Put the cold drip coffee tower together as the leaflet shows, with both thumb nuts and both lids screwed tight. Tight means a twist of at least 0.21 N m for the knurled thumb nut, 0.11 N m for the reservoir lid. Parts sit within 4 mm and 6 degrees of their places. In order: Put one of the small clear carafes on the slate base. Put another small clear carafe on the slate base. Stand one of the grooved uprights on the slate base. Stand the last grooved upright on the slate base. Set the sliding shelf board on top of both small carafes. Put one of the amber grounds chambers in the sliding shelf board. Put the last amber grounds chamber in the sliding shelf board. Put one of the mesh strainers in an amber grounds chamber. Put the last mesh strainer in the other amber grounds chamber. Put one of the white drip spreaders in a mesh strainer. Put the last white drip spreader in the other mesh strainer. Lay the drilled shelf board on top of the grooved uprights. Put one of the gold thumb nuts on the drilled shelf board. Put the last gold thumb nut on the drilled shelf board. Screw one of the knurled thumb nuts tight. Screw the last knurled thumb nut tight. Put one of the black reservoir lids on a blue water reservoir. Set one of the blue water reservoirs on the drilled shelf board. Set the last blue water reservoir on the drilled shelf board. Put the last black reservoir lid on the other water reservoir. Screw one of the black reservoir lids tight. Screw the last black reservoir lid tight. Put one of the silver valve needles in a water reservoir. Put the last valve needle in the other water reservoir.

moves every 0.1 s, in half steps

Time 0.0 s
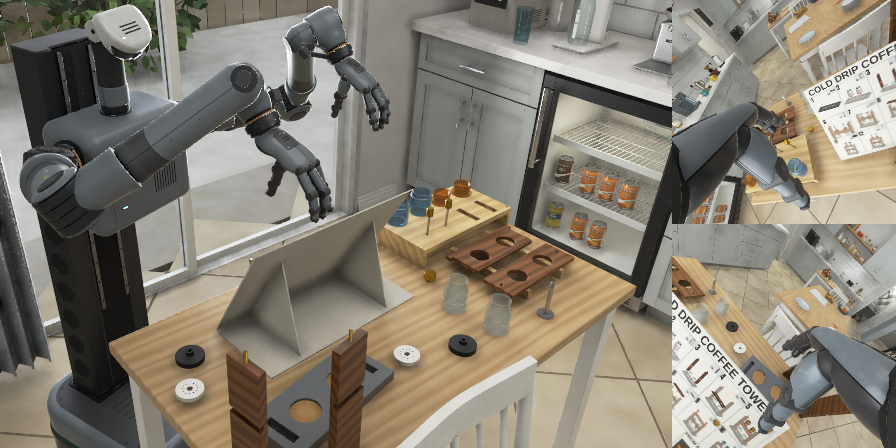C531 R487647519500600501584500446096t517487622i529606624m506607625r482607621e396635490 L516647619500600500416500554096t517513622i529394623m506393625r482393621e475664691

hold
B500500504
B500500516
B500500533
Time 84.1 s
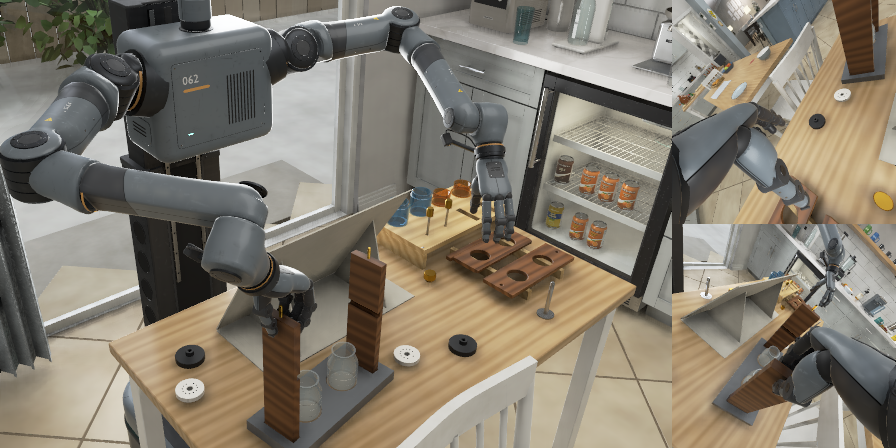C531 R482671461500600501563499577010t516531623i524557625m506558624r487557621e391613478 L585682565500600501487499599096t517513622i529394623m506393625r482393621e541605661

Re502498499 Le493544511
Le491552512
Le491560510
Le487564507
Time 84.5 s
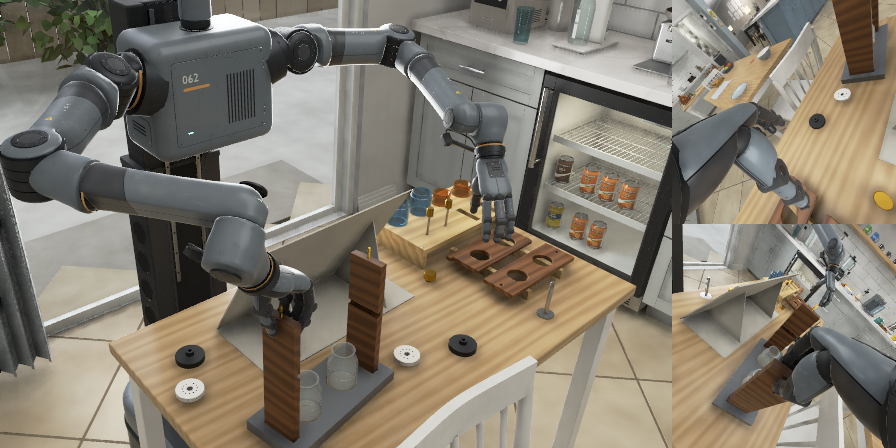C531 R482671461500600501563499577010t516531623i524557625m506558624r487557621e391613478 L585683565500600500487500599096t517513622i529394623m506393625r482393621e539616664

hold
Le496516501
hold
hold
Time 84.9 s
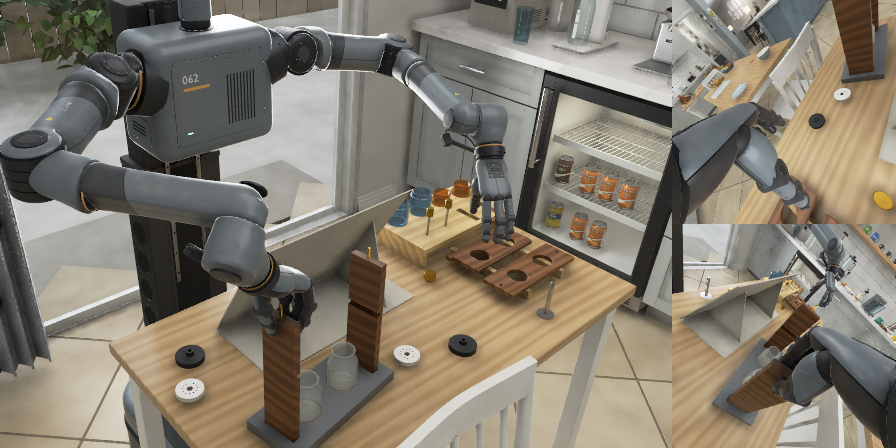C531 R482671461500600501563499577010t516531623i524557625m506558624r487557621e391613478 L585682565500600500486500599096t517513622i529394623m506393625r482393621e538622664

hold
hold
R498502501t503522493i499485494m500495498r500497499 Lt500498501i500502501m500502500r500502500
Rt501507499i500495499m500499500r500499500
Rt500499500i500501500m500501500r500501500
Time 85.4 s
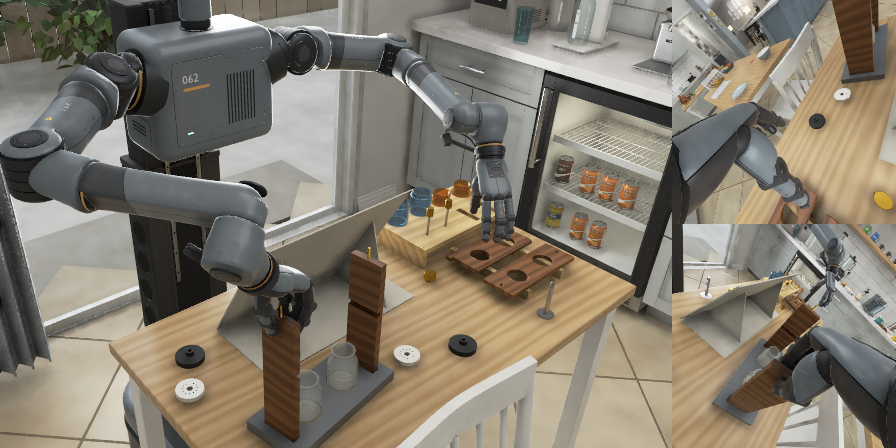C531 R482671461500600501563499577012t516529624i524557626m506558625r486558621e391613478 L585682565500600500487500599096t517511622i529395624m506395625r482395621e538622664

R500502500t500499500i500502500m500502500r500501500
Rt500499499r500502500
Rt500499500i500502500m500503500r500503500
Rt500495500i501508500m500506500r499507500
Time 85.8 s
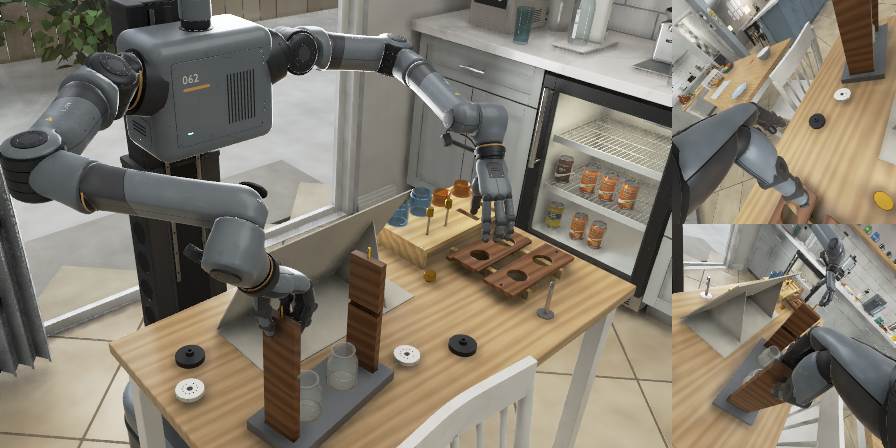C531 R482672461500600501563499577017t516527624i525560626m506561625r486560621e391613478 L585682565500600500487499599096t517511623i529396624m506395625r482395621e538622664

Rt501491500i501513499m500511500r499511500
Rt501487500i501515499m500513500r499515500
Rt500487500i501515499m500514500
Rt500493500m500511500r499511500
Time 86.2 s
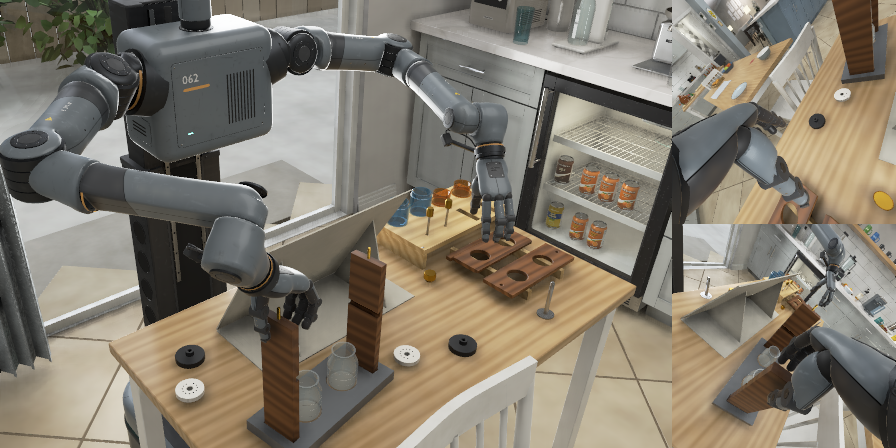C531 R482672461500600501563499577047t517514624i526578625m506576625r485576621e391613478 L585682565500600500487499599096t517511623i529396624m506395625r482395621e538622664

hold
hold
hold
hold
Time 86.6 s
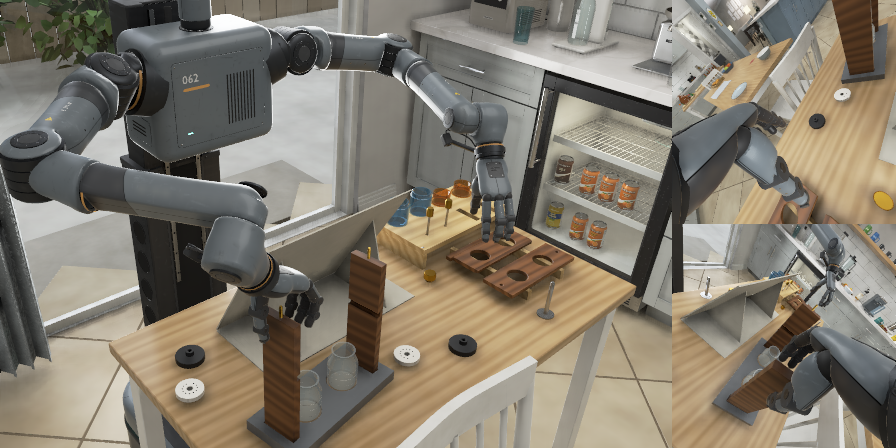C531 R482671461500600501563499577052t517512624i527581624m506581625r484581621e391613478 L585682565500600500487499599096t517511623i529396624m506395625r482395621e538622664

hold
R500498500
R500492500
R500484500 L501500502
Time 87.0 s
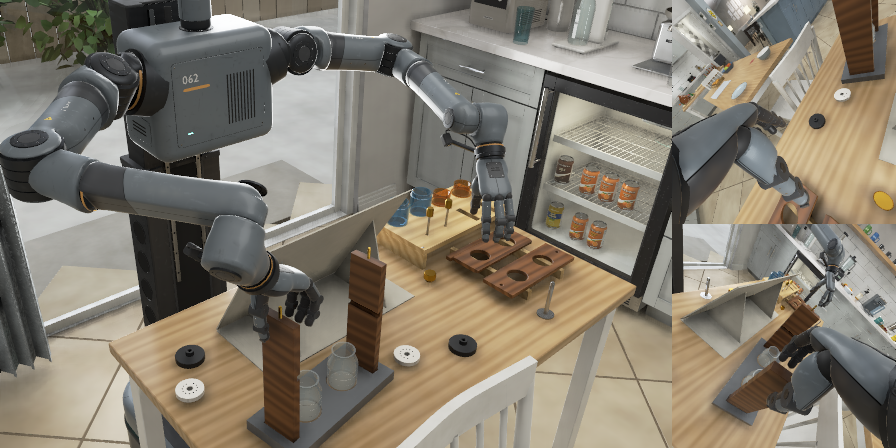C531 R482670461500600501563499577052t517512624i527581624m506581625r484581621e391613478 L585682565500600500487499599096t517511623i529396624m506395625r482395621e538622664

R498474501 L503502508500498500500
R498464501 L505504513500494500500
R500452500 L508508523502492499500
R497446499 L513510531503490501500
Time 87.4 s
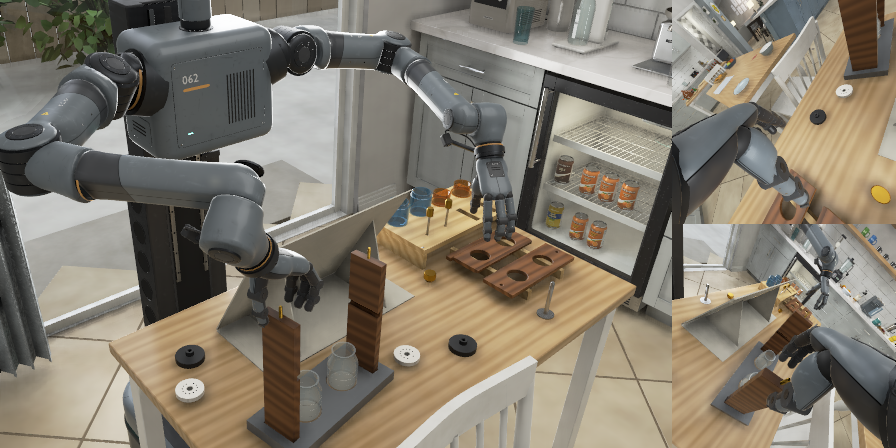C531 R482662461500600501563499577052t517512624i527581624m506581625r484581621e390610478 L586684568500600501482499598096t517511623i529396624m506395625r482395621e537621666

R482444498500504500500 L521514541503486501500
R465450496500508500500 L524518549503482501500
R442470493500512500500e442472510 L526518556503478501500
R426492490500516500500 L528520562504476501500
